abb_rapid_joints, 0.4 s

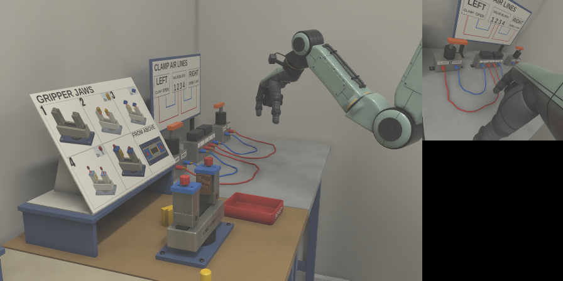R joints 48 13 118 -7 -93 22, 444 -410 251, 14 4 -99, 34 -94 1, 64, tips 20 -2 150, 20 110 150, 8 53 90, -13 49 80. Torso joints 751. Base. Camera 647 907 498, -2 -97 -25, -100 2 1
MoveAbsJ [48.5,13.3,117.8,-7.0,-93.3,21.7], vmax, fine, tool0;
g_MoveTo 64.2;
Set_thumb [19.7,-2.0,150.3];
Set_index [19.7,110.0,150.3];
Set_middle [7.5,52.6,89.9];
Set_ring [-13.1,48.6,80.3];
Set_torso [750.6];
Set_base [0.0,0.0,0.0];

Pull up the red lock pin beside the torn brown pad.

MoveAbsJ [46.1,10.8,120.0,10.4,-91.6,15.8], vmax, fine, tool0;
g_MoveTo 44.9;
Set_thumb [19.7,10.6,148.9];
Set_index [19.5,93.4,150.0];
Set_middle [7.5,52.5,89.8];
Set_ring [-13.0,48.6,80.2];
Set_base [0.1,0.0,0.0];
